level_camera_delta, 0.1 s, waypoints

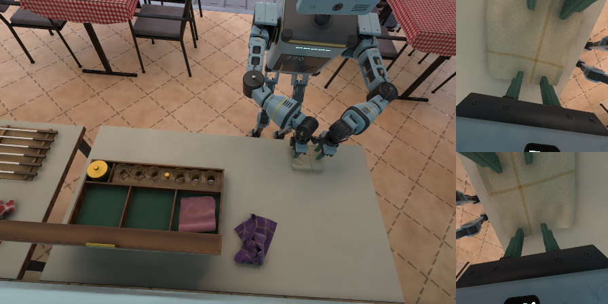R 392 994 587, 6 100 0, -5 1 -100, 36. L 507 997 584, -7 100 1, 5 -1 100, 35. Base. Camera 1022, 5 86 50, 100 -6 0

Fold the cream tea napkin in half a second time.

R500505502499500499500 L500505500500501500500 B501500500
